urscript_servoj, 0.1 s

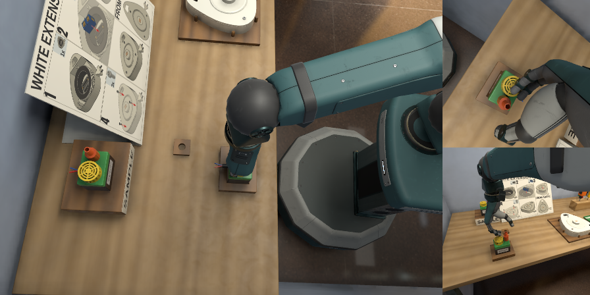R joints -20 24 81 75 -64, 535 144 147, -7 -60 -80, 9 79 -60, 54, tips 15 13 124, 24 83 126, 6 82 125. Torso joints 480. Camera 604 366 769, -3 -32 -95, -99 -11 7
servoj([-0.3408, 0.4155, 1.4204, 1.3027, -1.1128])
rq_move(111)
set_thumb([0.015, 0.013, 0.124])
set_index([0.024, 0.083, 0.126])
set_middle([0.006, 0.082, 0.125])
set_torso([0.480])

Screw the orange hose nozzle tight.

servoj([-0.3413, 0.4196, 1.4347, 1.2841, -1.1124])
rq_move(164)
set_thumb([0.015, 0.023, 0.124])
set_index([0.024, 0.071, 0.126])
set_middle([0.006, 0.070, 0.125])
